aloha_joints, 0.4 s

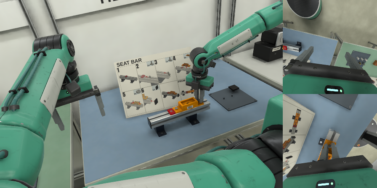R joints 115 8 -120 92 -64 65 133, 564 32 965, 1 0 -100, -88 -48 -1, 12. L joints 10 111 7 105 115 -101 17, 419 534 1178, 0 0 -100, 0 100 0, 110. Torso joints 604. Base. Camera -79 482 1520, 81 -23 -54, -36 -92 -15
[0.175, 1.941, 0.128, 1.841, 2.012, -1.755, 0.303, 1.00, 2.005, 0.137, -2.096, 1.609, -1.120, 1.129, 2.328, 0.11, 0.604, 0.000, 0.000, 0.000]

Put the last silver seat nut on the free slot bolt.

[0.174, 1.941, 0.128, 1.841, 2.012, -1.754, 0.303, 1.00, 2.005, 0.136, -2.096, 1.609, -1.122, 1.129, 2.334, 0.25, 0.604, 0.000, 0.000, 0.000]
